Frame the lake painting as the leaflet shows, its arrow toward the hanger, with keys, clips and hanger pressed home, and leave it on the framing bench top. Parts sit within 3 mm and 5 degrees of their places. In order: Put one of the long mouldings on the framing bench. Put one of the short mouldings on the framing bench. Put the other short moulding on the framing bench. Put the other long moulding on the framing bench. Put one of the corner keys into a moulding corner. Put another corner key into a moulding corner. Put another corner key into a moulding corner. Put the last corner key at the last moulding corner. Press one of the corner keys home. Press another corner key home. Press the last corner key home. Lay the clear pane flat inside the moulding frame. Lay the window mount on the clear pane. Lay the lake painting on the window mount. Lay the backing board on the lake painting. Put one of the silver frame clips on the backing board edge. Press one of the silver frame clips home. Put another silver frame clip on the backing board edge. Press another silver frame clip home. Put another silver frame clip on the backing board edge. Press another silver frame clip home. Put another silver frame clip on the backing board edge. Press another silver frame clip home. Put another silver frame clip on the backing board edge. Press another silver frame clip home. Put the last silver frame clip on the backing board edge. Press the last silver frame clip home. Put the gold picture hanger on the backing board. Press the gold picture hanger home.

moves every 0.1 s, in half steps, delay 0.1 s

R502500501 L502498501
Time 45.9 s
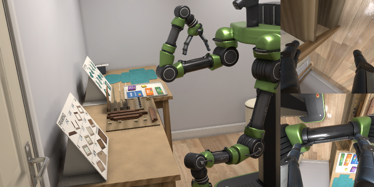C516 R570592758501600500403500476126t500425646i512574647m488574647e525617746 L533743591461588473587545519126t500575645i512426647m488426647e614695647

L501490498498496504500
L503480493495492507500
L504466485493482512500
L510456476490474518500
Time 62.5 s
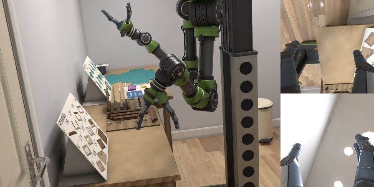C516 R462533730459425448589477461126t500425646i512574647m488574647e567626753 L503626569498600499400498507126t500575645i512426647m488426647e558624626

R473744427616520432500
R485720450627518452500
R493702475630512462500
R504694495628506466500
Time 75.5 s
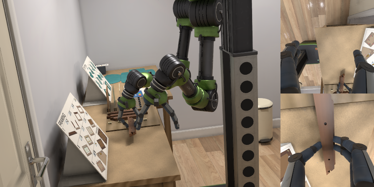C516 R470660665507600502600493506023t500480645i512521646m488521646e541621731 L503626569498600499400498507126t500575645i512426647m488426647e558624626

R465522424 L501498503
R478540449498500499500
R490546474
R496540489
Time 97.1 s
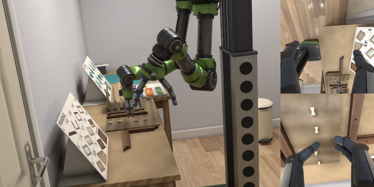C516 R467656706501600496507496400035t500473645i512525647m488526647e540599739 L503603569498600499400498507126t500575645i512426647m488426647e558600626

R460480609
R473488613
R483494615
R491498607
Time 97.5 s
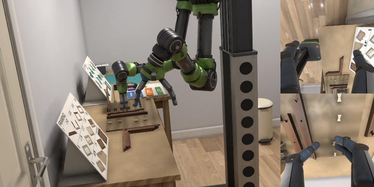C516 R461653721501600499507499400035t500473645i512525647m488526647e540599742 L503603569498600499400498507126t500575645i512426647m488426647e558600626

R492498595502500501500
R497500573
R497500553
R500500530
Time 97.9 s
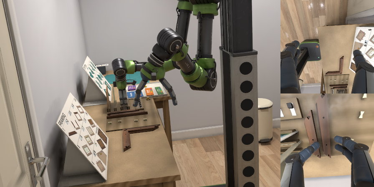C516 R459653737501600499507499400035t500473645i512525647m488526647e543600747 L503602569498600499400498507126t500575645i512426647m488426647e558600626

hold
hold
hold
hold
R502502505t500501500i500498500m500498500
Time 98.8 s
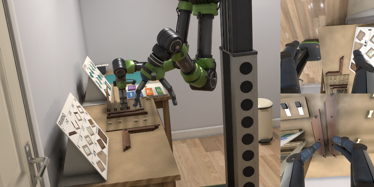C516 R459654742501600500507500400029t500476645i512522646m488523646e544601748 L503603569498600499400498507126t500575645i512426647m488426647e558600626

R501510513t500499501m500501501
R501510513i500501500
R501510513
R502510512
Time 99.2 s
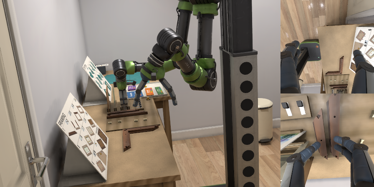C516 R459656744501600500507500400032t500475646i512524647m488524647e544601748 L503603569498600499400498507126t500575645i512426647m488426647e558600626

R502510512
R502510512
R501510513
R501508513
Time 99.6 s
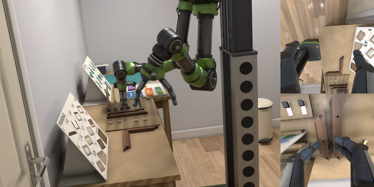C516 R459658746500600500507500400032t500475646i512524647m488524647e544601749 L503603569498600499400498507126t500575645i512426647m488426647e558600626

R501508513
R501508513
R502510512
R502510512
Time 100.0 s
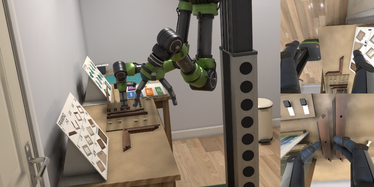C516 R459659747501600500507500400032t500475646i512524647m488524647e544601749 L503603569498600499400498507126t500575645i512426647m488426647e558600626

R500512511
R501512509
R501512509
R501512507
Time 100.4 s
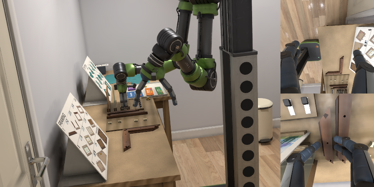C516 R459661749500600500507500400032t500475646i512524647m488524647e544601749 L503603569498600499400498507126t500575645i512426647m488426647e558600626

R502512505
R503514503
R501514503
R501512503
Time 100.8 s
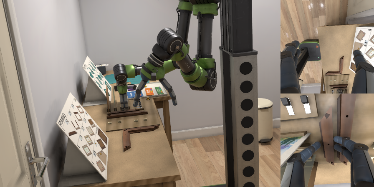C516 R459663750500600500507500400032t500475646i512524647m488524647e544601749 L503603569498600499400498507126t500575645i512426647m488426647e558600626

R501508503
R502504501
hold
hold
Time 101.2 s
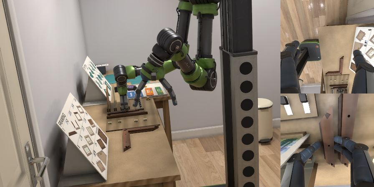C516 R459665750500600500507500400032t500475646i512524647m488524647e544601749 L503603569498600499400498507126t500575645i512426647m488426647e558600626

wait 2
R502500501
R502502501
R503506499
R503510499
R502512501
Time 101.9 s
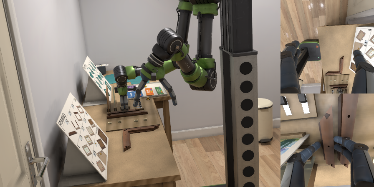C516 R459666749500600500507500400032t500475646i512524647m488524647e544601749 L503603569498600499400498507126t500575645i512426647m488426647e558600626

R502512501
R499510502
R500508500
R502506501
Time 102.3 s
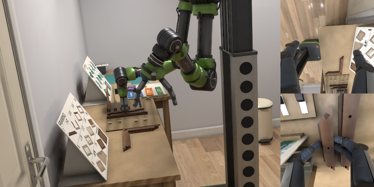C516 R459668749500600500507500400032t500475646i512524647m488524647e544601749 L503603569498600499400498507126t500575645i512426647m488426647e558600626

R502506501
hold
hold
Rm500500499
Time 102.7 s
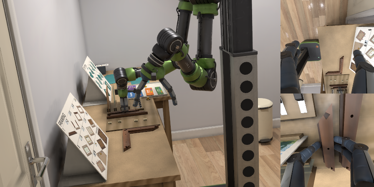C516 R459669749500600500507500400031t500475646i512524646m488523647e544601749 L503603569498600499400498507126t500575645i512426647m488426647e558600626

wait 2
Rt500506500i500495500m500496500
hold
Rt500506500i500495500
Rt500503499i500498500m500499500
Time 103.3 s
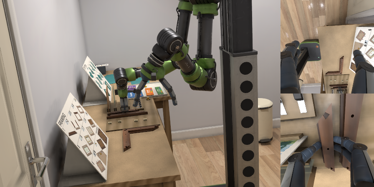C516 R459669749500600500507500400026t500478646i512522647m488522646e544601749 L503603569498600499400498507126t500575645i512426647m488426647e558600626

Rt500507497i500495498m500496499
Rt500512495i500491496m500492497
Ri500490496m500491497
Rt500512496i500489497m500490497
hold
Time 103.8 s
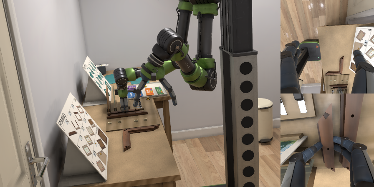C516 R459669749500600500507500400023t500481645i512521646m488521646e544601749 L503603569498600499400498507126t500575645i512426647m488426647e558600626

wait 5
R502496501 L502494501
R502482501e500484500 L502482501e500484500
R502464501e500466500 L502464501e500466500
R502448501e500450500 L502448501e500450500
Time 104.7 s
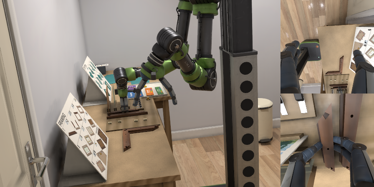C516 R459667749500600500507500400023t500481645i512521647m488521646e544600749 L503601569498600499400498507126t500575645i512426647m488426647e558600626

R504446502e500444500 L504446502e501446503
R504456502e500454500 L503456503e501454503
L503474503
hold
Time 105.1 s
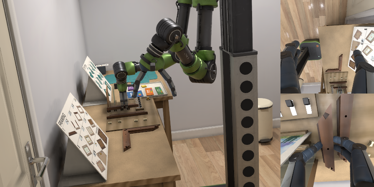C516 R459659749500600500507500400023t500481645i512521647m488521646e544592749 L503593569498600499400498507126t500575645i512426647m488426647e558592626

R499496502
hold
hold
hold
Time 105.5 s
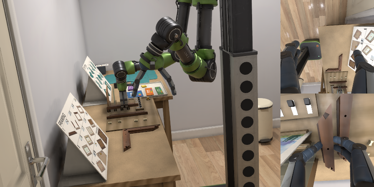C516 R459659749500600500507500400023t500481645i512521647m488521646e544591749 L503593569498600499400498507126t500575645i512426647m488426647e558591626

hold
B500504500
B500513500
B500525500
B500537500
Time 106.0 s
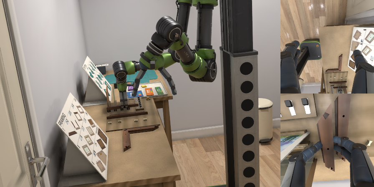C516 R459659747500600499507499400023t500481645i512521647m488521646e544591747 L503592568498600498400498507126t500575645i512426647m488426647e558591624

B500548500
B500556500
B500559500
B500559500
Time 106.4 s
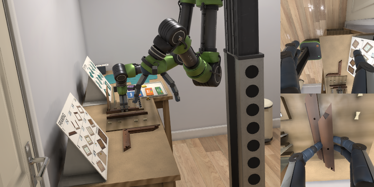C516 R460659726500600500507500400023t500481645i512521647m488521646e545591729 L504593546498600499400498507126t500575645i512426647m488426647e559591606

B500557500
B500551500
B500542500
B500531500
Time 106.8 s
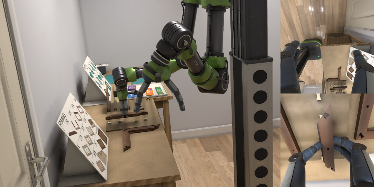C516 R461658703500600500507500400023t500481645i512521647m488521646e547591706 L506593523498600499400498507126t500575645i512426647m488426647e561591583

B500519500
hold
hold
hold
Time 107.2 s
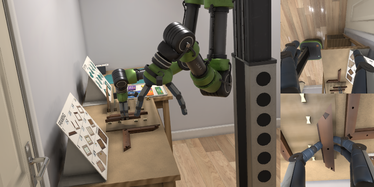C516 R462659697500600500507500400023t500481645i512521647m488521646e547591697 L506593517498600499400498507126t500575645i512426647m488426647e561591574

hold
hold
hold
hold
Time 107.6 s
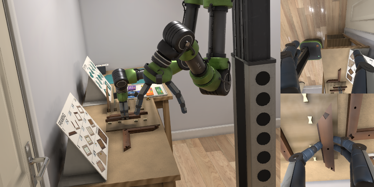C516 R462659697500600500507500400023t500481645i512521647m488521646e547591697 L506592517498600498400498507126t500575645i512426647m488426647e561591574

Rt500511497m500490497 L502498501
hold
hold
hold
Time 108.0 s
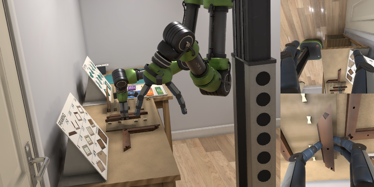C516 R462659697500600500507500400023t500480645i512520646m488521646e547591697 L506593517498600499400498507126t500575645i512426647m488426647e561591574

hold
hold
R511500481
R519500460
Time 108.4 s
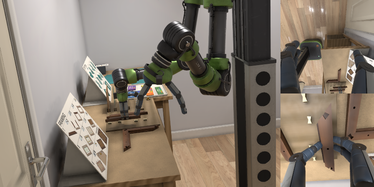C516 R462659696500600500507500400023t500480645i512520646m488521646e547591697 L506593517498600499400498507126t500575645i512426647m488426647e561591574

R531502433
R540500413
R547500401
R550500395
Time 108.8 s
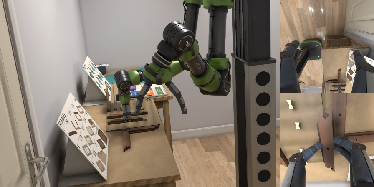C516 R466659686500600500507500400023t500480645i512520646m488520646e549591696 L506593517498600499400498507126t500575645i512426647m488426647e561591574

R548502394
R546502393
R546504393
R548504394
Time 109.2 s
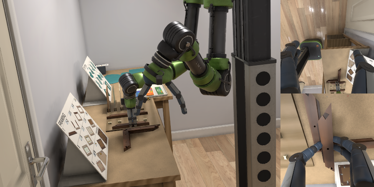C516 R475659666500600500507500400023t500480645i512520646m488521646e550591692 L506593517498600499400498507126t500575645i512426647m488426647e561591574

R550502395
R550502395
R551502396500500500500
R550502395
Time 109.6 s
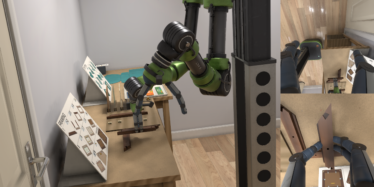C516 R482660650500600501507501400023t500480645i512520646m488520646e549590688 L506593517498600499400498507126t500575645i512426647m488426647e561591574

R550504395
R545508400
R535524419
R520540443
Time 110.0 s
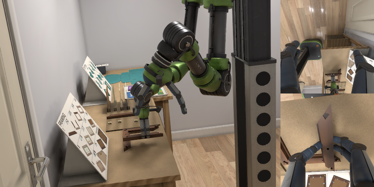C516 R489661633500600501507501400023t500480645i512520646m488520646e547589681 L506593517498600499400498507126t500575645i512426647m488426647e561591574

R508546471
R501542487
R497526497
R499512502
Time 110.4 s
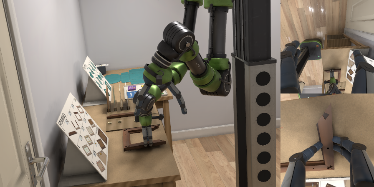C516 R490668627500600501507501400023t500480645i512520646m488520646e544587674 L506593517498600499400498507126t500575645i512426647m488426647e561591574

hold
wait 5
R499500502
hold
R497500503500502500500
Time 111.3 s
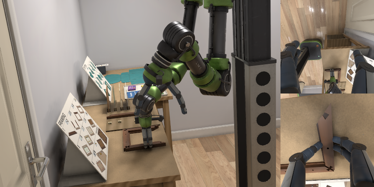C516 R490669627500600501507501400023t500480645i512520646m488520646e543586674 L506593517498600499400498507126t500575645i512426647m488426647e561591574

R497498503
R497498503
R497498501
R497500501
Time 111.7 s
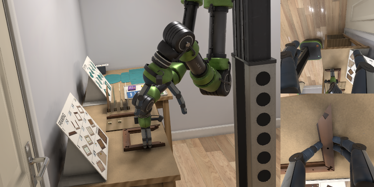C516 R489670627500600501506501400023t500480645i512520646m488520646e542586673 L506593517498600499400498507126t500575645i512426647m488426647e561591574

hold
R498500504
R498500504
R498502504
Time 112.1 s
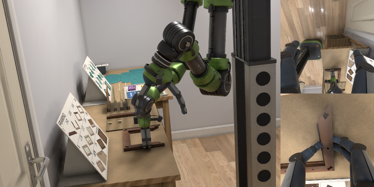C516 R489670627500600501506501400023t500480645i512520646m488520646e542586673 L506593517498600499400498507126t500575645i512426647m488426647e561591574

R501502503
R502504501
hold
R501504503
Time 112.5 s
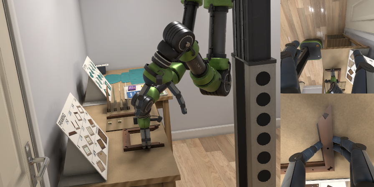C516 R488670628500600501506501400023t500480646i512520646m488520646e542586673 L506593517498600499400498507126t500575645i512426647m488426647e561591574

R501498503
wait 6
R503498503
hold
hold
hold
Rt500509497i500492497m500493498
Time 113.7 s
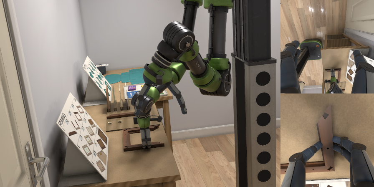C516 R488670628500600501506501400024t500479646i512521647m488521646e542586673 L506593517498600499400498507126t500575645i512426647m488426647e561591574

Rt500503499i500497499m500498499
Rt500499500i500501500m500501500
Rt500498500i500502500m500502500
Rt500497500i500503500m500503500
Rt500496500i500504500m500504500
Rt500495500m500504500
Rm500502501
hold
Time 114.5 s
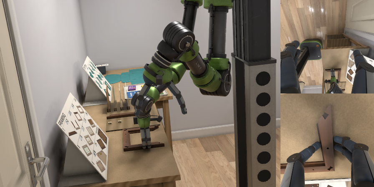C516 R488670628500600501506501400033t500475646i512525647m488525646e542586673 L506593517498600499400498507126t500575645i512426647m488426647e561591574

hold
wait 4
R502478501t500498500i500502500m500502500
R501458503500502500500
R493438506497508501500i500502500
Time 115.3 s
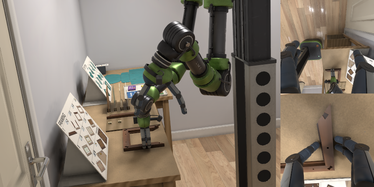C516 R488669628500600501506501400038t500472646i512526647m488527647e542586673 L506593517498600499400498507126t500575645i512426647m488426647e561591574

R483436514495516502500
R469452521491526505500
R461476529491534507500
R456494531491540507500
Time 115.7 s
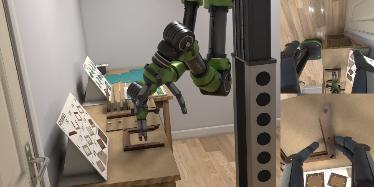C516 R485659630498600498496498400040t500471646i512528647m488528647e543587677 L506593517498600499400498507126t500575645i512426647m488426647e561591574

R455502535491542507500
R454502537491542507500
R457502540491542507500
R458500543491542507500
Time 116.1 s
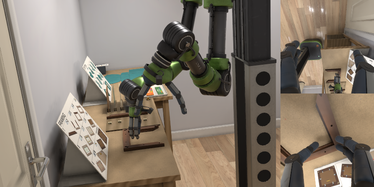C516 R477660635494600493473492404040t500471646i512528647m488528647e541587679 L506593517498600499400498507126t500575645i512426647m488426647e561591574

R459500544491542507500
R459500545491544507500
R461500546492544508500
R462500549492544508500
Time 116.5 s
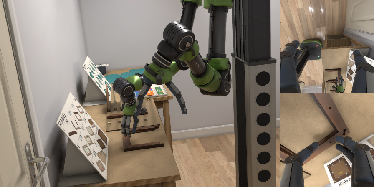C516 R470660642488599490451485414040t500471646i512528647m488528647e539587682 L506593517498600499400498507126t500575645i512426647m488426647e561591574

R463502550492542508500
R464502552493542506500
R466500553493542506500
R466500553494544504500
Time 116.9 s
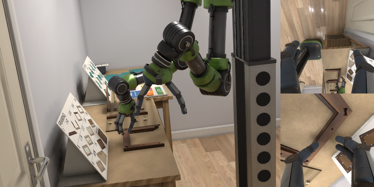C516 R464660650482598490433480429040t500471646i512528647m488528647e537587685 L506593517498600499400498507126t500575645i512426647m488426647e561591574

R468498554494544504500
R470500555494544504500
R473498558496542505500
R475498559496542505500
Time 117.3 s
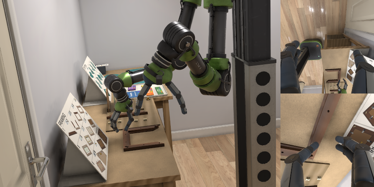C516 R457660660477597492416476451040t500471646i512528647m488528647e535587688 L506593517498600499400498507126t500575645i512426647m488426647e561591574

R477498560496544505500
R478498560495544502500
R480498561495544502500
R482496562495544502500
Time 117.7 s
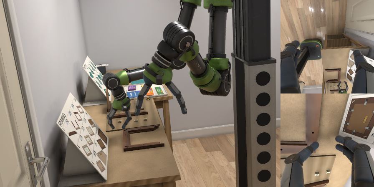C516 R454660669474596495408473471040t500471646i512528647m488528647e535587691 L506593517498600499400498507126t500575645i512426647m488426647e561591574

R484496563495544502500
R486498564497544501500
R488498564497544501500
R488498562496544500500
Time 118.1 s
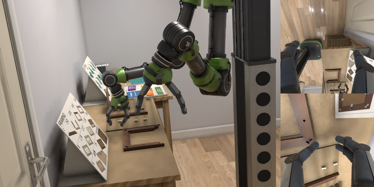C516 R451660679472596500404472495040t500471646i512528647m488528647e534587694 L506593517498600499400498507126t500575645i512426647m488426647e561591574

R491498561496542500500
R493498562496542500500
R495496563496544498500
R498496565496544498500
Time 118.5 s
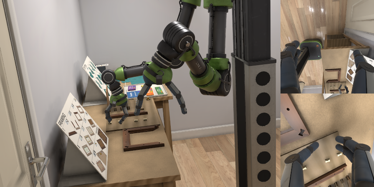C516 R449660689473596504406473519040t500471646i512528647m488528647e533587697 L506593517498600499400498507126t500575645i512426647m488426647e561591574

R501496564496544498500
R502496562496544498500
R504496563494544498500
R504496561494544498500
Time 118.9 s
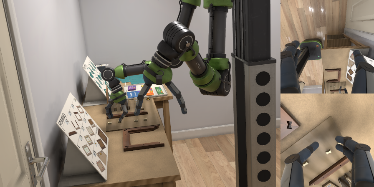C516 R449659700476597509414474543040t500471646i512528647m488528647e533587700 L506593517498600499400498507126t500575645i512426647m488426647e561591574

R506496561494542498500
R509496560495542496500
R513496560495542496500
R514496558495544496500
